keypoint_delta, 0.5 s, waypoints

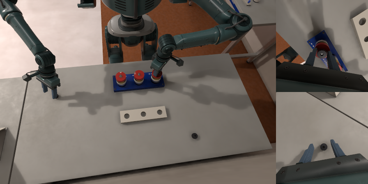R -444 725 297, -26 87 -42, -84 1 54, 56. L 130 667 409, -1 100 0, -62 -1 -78, 36. Base. Camera 787, 3 92 39, 100 -3 0

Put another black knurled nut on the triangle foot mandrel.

R500500500 L499500500510500511494499490 B500500500
